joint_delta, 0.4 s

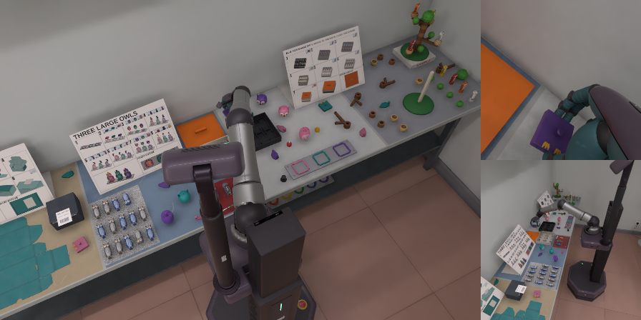R joints 20 75 -8 44 42 33 -54, 766 -233 58, 0 0 -100, 100 5 0, 47, tips 15 15 124, 24 76 125, 7 77 125, -10 40 58, -21 41 53. Torso joints 684. Base. Camera -499 254 1526, 54 -22 -81, -44 -90 -5

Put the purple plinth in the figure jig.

R512473510536503495478485t502522496i499488498m500489497r500501499l500501498 B500500500
